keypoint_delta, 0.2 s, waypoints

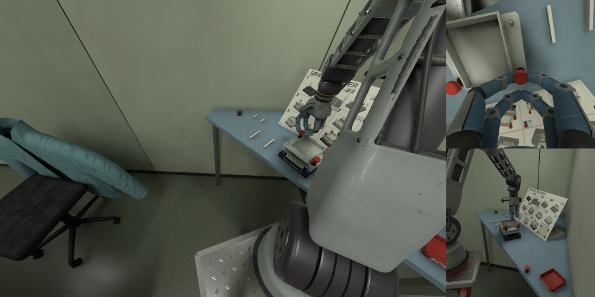R 360 416 501, 0 100 1, -42 -1 91, 18, tips 19 -16 146, 18 18 146, -18 6 146, -18 -4 146. Base. Camera 527, 0 73 69, 100 0 0

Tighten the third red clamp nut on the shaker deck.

R501498492483500509517500486t500522488i500468483m500471481r500531479 B500500500
